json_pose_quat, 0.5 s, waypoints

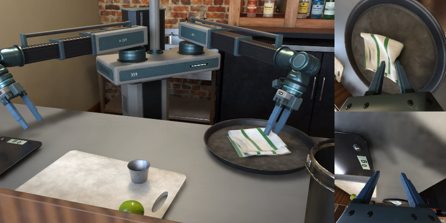R 377 -687 974, 39 39 -84, -71 71 0, 60. L 817 -22 959, -4 -42 -91, 10 90 -42, 28. Camera 1455 -768 1407, -81 45 -38, 49 87 0
{"right": {"position": [0.377, -0.687, 0.974], "rotation": [0.263, -0.368, 0.885, 0.108], "gripper": 0.060}, "left": {"position": [0.817, -0.022, 0.959], "rotation": [0.009, -0.056, -0.975, 0.217], "gripper": 0.028}}

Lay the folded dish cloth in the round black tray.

{"left": {"position": [0.817, -0.019, 0.982], "rotation": [0.016, -0.054, -0.949, 0.310]}}
